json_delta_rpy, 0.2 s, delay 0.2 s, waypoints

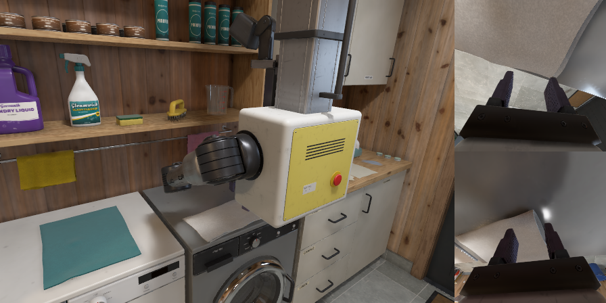R 461 -157 81, 2 13 -99, -17 -98 -13, 48. L 297 -109 81, -4 5 -100, 16 -99 -6, 57. Base. Camera -469 577 653, 77 -55 -31, -57 -82 4

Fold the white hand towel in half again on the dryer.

{"right": {"position": {"x": 4.3, "y": 0.0, "z": -8.7}, "rotation": {"roll": 0.2, "pitch": 0.0, "yaw": 8.2}}, "left": {"position": {"x": 1.5, "y": -39.4, "z": -9.0}, "rotation": {"roll": 2.6, "pitch": -1.0, "yaw": -5.7}}, "base": {"forward": -0.1, "left": 0.6, "turn_left": 0.0}}
